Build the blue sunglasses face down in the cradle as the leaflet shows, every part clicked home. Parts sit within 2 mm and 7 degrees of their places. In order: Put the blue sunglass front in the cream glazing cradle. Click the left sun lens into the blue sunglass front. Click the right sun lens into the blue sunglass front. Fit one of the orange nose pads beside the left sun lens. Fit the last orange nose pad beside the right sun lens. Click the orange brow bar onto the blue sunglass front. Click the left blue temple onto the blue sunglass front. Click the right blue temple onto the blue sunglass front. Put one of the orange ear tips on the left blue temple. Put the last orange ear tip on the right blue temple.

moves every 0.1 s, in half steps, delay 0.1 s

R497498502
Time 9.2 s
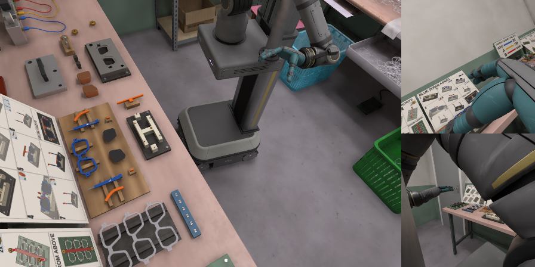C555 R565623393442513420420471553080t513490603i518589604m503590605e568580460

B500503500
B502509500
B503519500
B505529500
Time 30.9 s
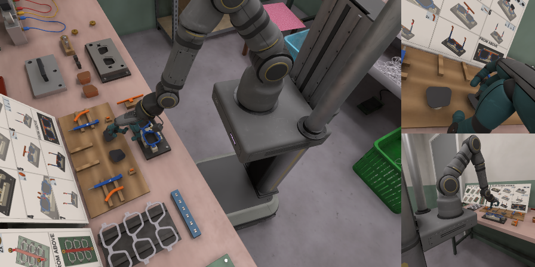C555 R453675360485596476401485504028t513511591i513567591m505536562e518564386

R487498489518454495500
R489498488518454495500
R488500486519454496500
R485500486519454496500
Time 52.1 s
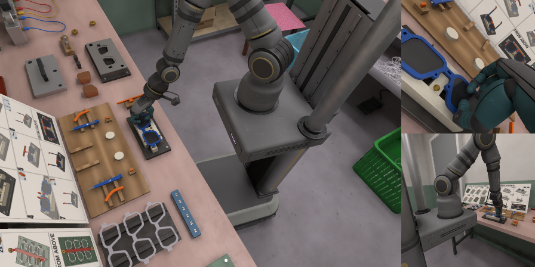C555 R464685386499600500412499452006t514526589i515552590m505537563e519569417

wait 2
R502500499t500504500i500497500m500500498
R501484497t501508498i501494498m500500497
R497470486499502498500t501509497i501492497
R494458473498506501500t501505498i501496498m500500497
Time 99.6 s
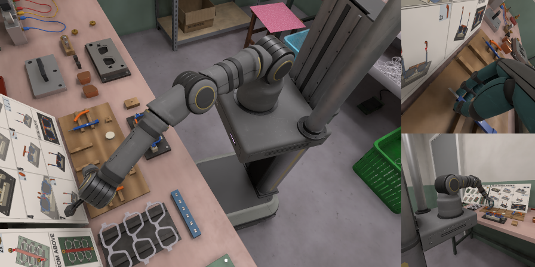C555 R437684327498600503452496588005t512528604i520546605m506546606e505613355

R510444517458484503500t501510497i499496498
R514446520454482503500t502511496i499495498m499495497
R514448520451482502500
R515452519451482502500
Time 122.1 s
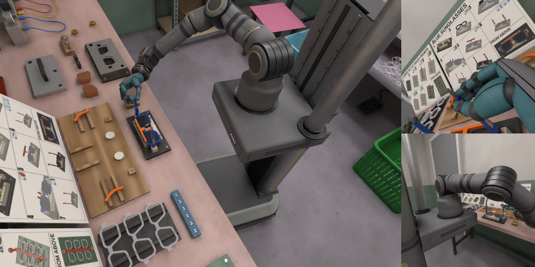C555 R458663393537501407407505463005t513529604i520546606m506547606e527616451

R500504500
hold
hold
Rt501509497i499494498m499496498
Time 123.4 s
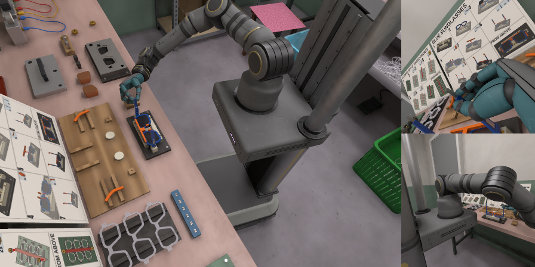C555 R458663393537501407407505463004t514529604i521546606m505547605e527616451

hold
hold
R500500500494502497500
R500502500489504492500
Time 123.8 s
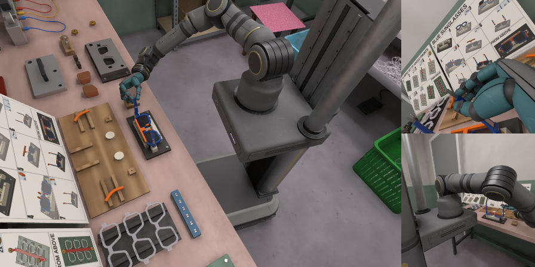C555 R458663393537501407407505463005t513529604i521545606m505547605e527616451

R500502500489506492500
hold
hold
hold
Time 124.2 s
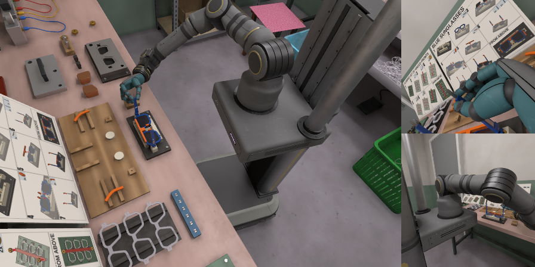C555 R458663393535495406407506465005t513529604i521545606m505547605e528618451

hold
R501502497503498498500
R501502497506498494500
R501504497
hold
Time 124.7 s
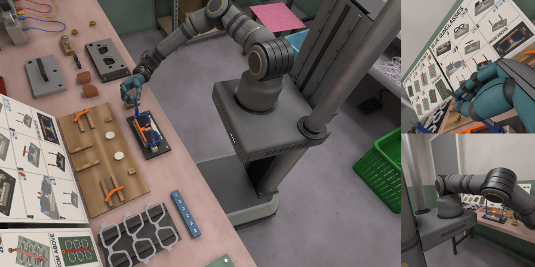C555 R458663393535496406407507465005t513529604i521545606m505547605e527617451

R500504500
R500504500
hold
hold
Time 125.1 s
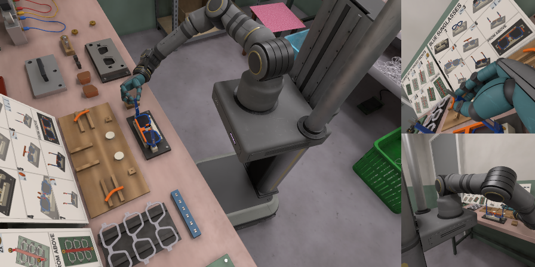C555 R458664393535496406407509465005t513529604i521545606m505547605e527617451

hold
Rt502510497i498494497m500496498
Rt502517494i497491496m500493497
Rt503522491i497489495m500490495
R499504498
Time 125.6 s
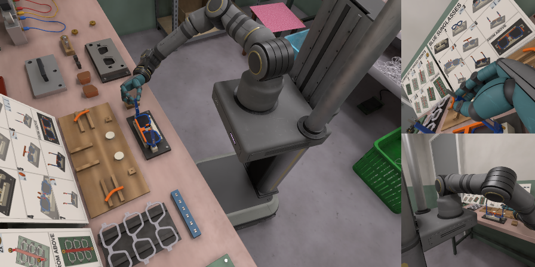C555 R458664393535496406407509465004t513529604i520545605m505547605e527617451

R499506498i497488495
R499510498500498500500
R497512499t503522490m498490495
R498514501t503525488i495486493m497489494
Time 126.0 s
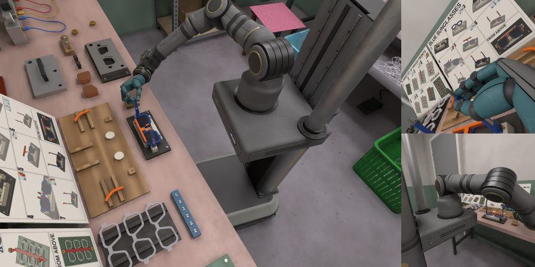C555 R458665393535496406407509465003t514530604i522545606m507546605e527617451

R498514501t502528486i494484492m497487493
R500512500i493483492
Rm501486492
Rt501528486
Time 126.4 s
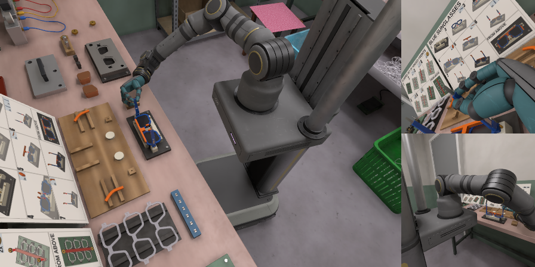C555 R458666393536496407407509464003t515530604i522545606m502547605e526619450

hold
hold
Rt502534480i493480489m502482489
Rt502535479i493479489
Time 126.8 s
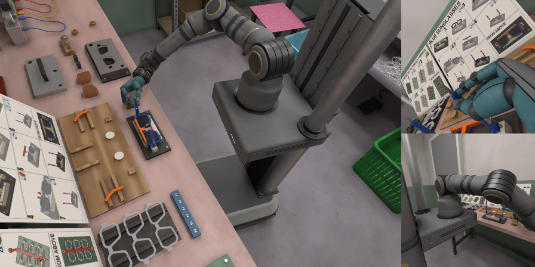C555 R458666393536496407407509464003t515530604i522545606m501547605e526619450

R500506500i493479488
Rm499483490
R500506500
R498508501
hold
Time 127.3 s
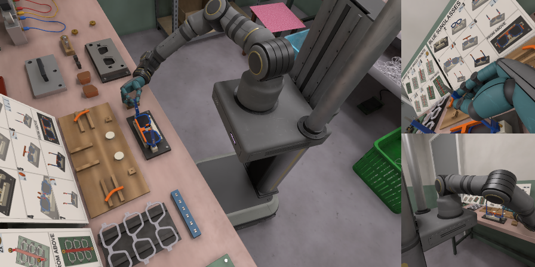C555 R458666392536496407407509464002t515531604i520545606m505547605e526619450

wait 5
R500508500t500534480
R500510500
hold
R501512502
hold
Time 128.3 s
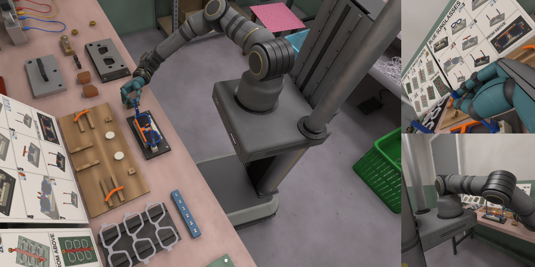C555 R458667392536496407407509464002t516531604i520545606m505547605e526619450

hold
hold
R500504500t499527487i495483492m499487493
R500498500t499510497i498494498m500495498
Rt500499500i500501500m501500500
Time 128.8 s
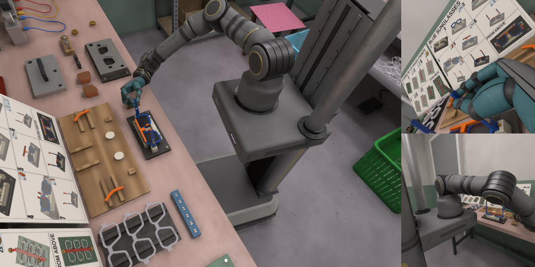C555 R458667393536496407407509464003t516531604i521545606m504547605e526619450

Ri499502500m501501500
R499500498t500499500i500502500m500502500
Rt500499499i500502499m500502499
Rt499495499i500507499m501506499
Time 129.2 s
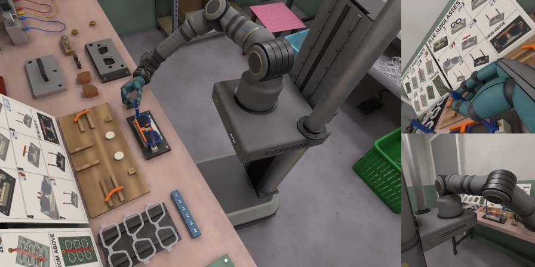C555 R458667393536496407407509464007t516528604i521547606m504548606e526619450

Rt498492500i499509500m501507500
Rt497494500
Rt498498501m500503500
R497498504t498501501i500499500m500499500
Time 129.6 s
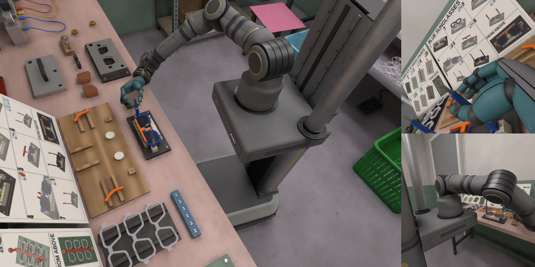C555 R458667393536497407407509464019t515523604i520554605m505555605e526619450

R491488521t500507499i500495499m500496499
R484474537504502500500t499502500i500498500m500499500
R481440536514510504500t500501500
R482410517525518507500
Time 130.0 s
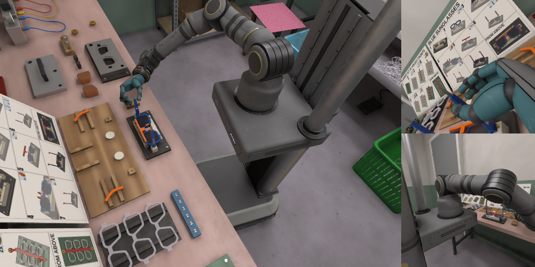C555 R457665395536497407407510464015t513525604i520553605m505553605e526618450

R488402475533526509500i500501500
R491414436537530509500
R497440410539532508500
R499460400540534505500
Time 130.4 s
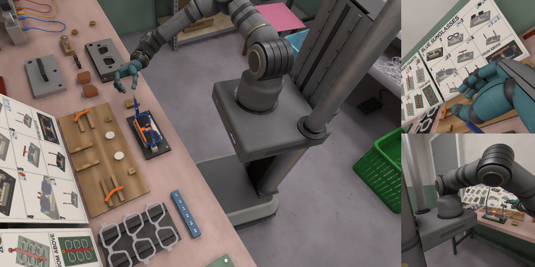C555 R455653396526510404404510475018t513524604i520554606m505555605e533602452

R500474402539534503500
R500482406539536501500
R499488413538536499500
R501492417539536496500
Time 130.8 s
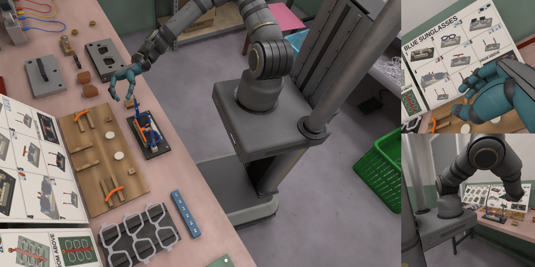C555 R453647380508530405401510495018t513524604i520555606m505555605e538591451

R500494422538536495500
R500494422538536495500
R497494426539536492500
R496494429538536490500
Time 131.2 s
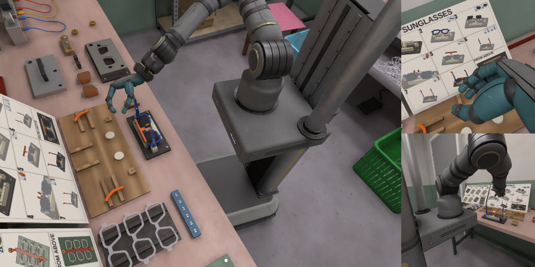C555 R453647367492549413402511516018t513524604i520555606m505555605e537592451

R496496429539536487500
R496498429538536486500
R496500427538534486500
R496504427537534484500
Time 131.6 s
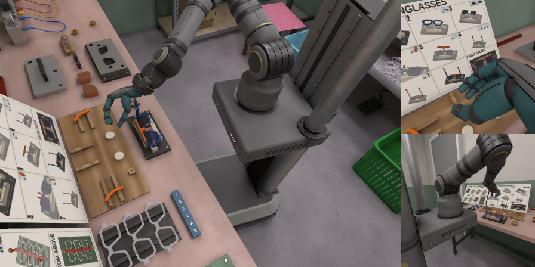C555 R452647356480567428408512536018t513524604i520555606m505555605e525587442

R496508427539532483500
R496512427538530481500
R496518427538530478500e429498366
R496526427538528478500e432518364
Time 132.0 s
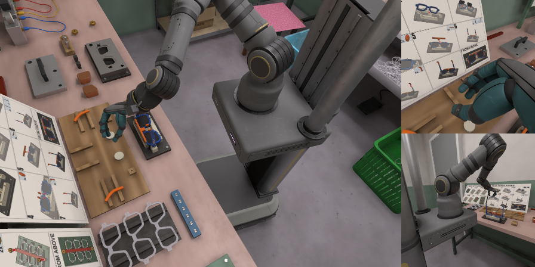C555 R451649344476583450418510557018t513524604i520555606m505555605e512580422

R496538429539528476500
R496548431539526476500
R495562434539524476500
R497572437540524477500
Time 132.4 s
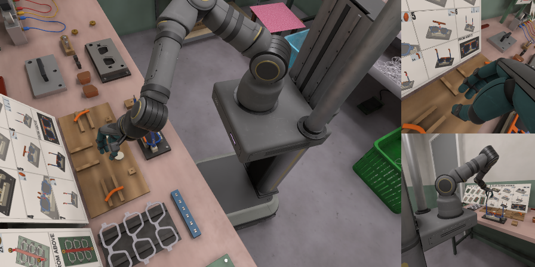C555 R450654334481594472429507570018t513524604i520555606m505555605e501584401

R496582440540522477500
R497586446538522478500
R498582460530516483500
R499572473519510489500
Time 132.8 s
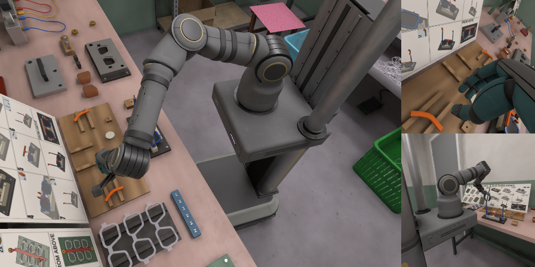C555 R450666325492600495439499579018t513524604i520555606m505555605e498596378

R498548488511506496500
hold
hold
hold
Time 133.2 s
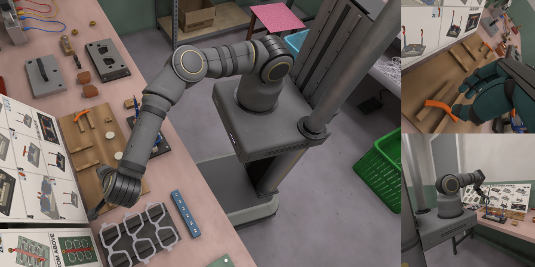C555 R450676321497600504443495582018t513524604i520555606m505555605e499605367

hold
hold
R499516503
R499530503
R499544503
